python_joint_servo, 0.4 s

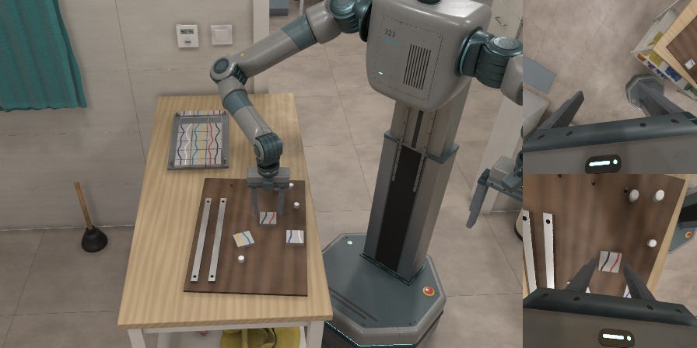R joints 52 42 -84 111 -124 82 28, 480 -199 55, 0 0 -100, -67 74 0, 66. L joints 86 67 -61 100 93 -115 33, 539 489 476, 0 0 -100, 0 -100 0, 128. Torso joints 895. Base. Camera 1397 626 1262, -56 -52 -65, -68 73 0
right.servo_j([0.900, 0.734, -1.465, 1.940, -2.160, 1.424, 0.485])
right.gripper.move(0.066)
left.servo_j([1.499, 1.178, -1.061, 1.744, 1.623, -2.011, 0.571])
left.gripper.move(0.128)
torso.move(0.895)
base.move(0.000, 0.000, 0.000)

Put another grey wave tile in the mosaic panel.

right.servo_j([0.881, 0.720, -1.495, 1.884, -2.187, 1.370, 0.470])
left.servo_j([1.497, 1.179, -1.061, 1.745, 1.622, -2.009, 0.571])
